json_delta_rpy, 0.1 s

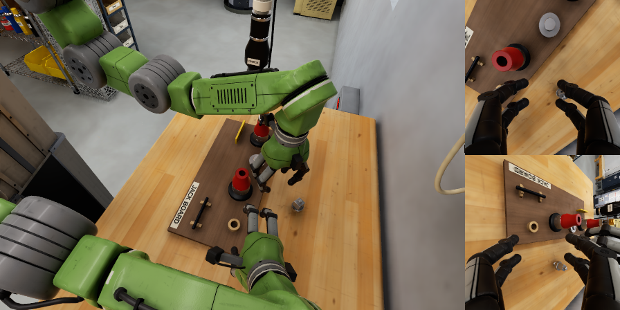R 513 -115 104, -16 67 -72, 18 74 65, 75, tips 19 -45 147, 18 45 147, -18 45 146, -18 -46 146. L 568 20 116, 0 1 -100, 90 43 0, 46, tips 18 31 147, 18 -31 147, -18 -31 147, -18 31 147. Base. Camera 488 -290 589, -5 61 -79, 99 11 2

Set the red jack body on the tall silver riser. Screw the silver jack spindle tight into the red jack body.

{"right": {"position": {"x": -1.7, "y": 3.5, "z": -1.2}, "rotation": {"roll": 1.3, "pitch": 2.8, "yaw": -1.8}}, "left": {"position": {"x": 3.2, "y": -0.8, "z": -1.6}, "rotation": {"roll": 0.1, "pitch": 0.1, "yaw": 3.0}}}
